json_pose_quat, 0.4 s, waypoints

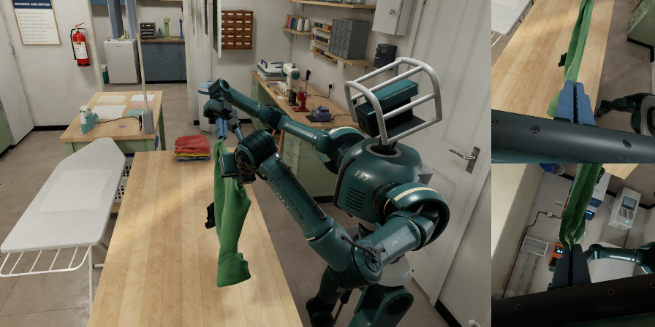R 510 -153 1376, 5 87 -49, -85 -22 -48, 3. L 504 107 1378, 8 -74 -67, -99 -10 0, 2. Base. Camera 622 845 1790, -17 -87 -46, -98 18 2
{"right": {"position": [0.510, -0.153, 1.376], "rotation": [0.452, -0.746, 0.433, 0.227], "gripper": 0.003}, "left": {"position": [0.504, 0.107, 1.378], "rotation": [0.273, 0.678, -0.612, 0.302], "gripper": 0.002}, "base": [0.000, 0.000, 0.000]}

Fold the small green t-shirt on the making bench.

{"right": {"position": [0.509, -0.157, 1.374], "rotation": [0.422, -0.671, 0.533, 0.295], "gripper": 0.000}, "left": {"position": [0.504, 0.109, 1.379], "rotation": [0.272, 0.680, -0.610, 0.304], "gripper": 0.000}}
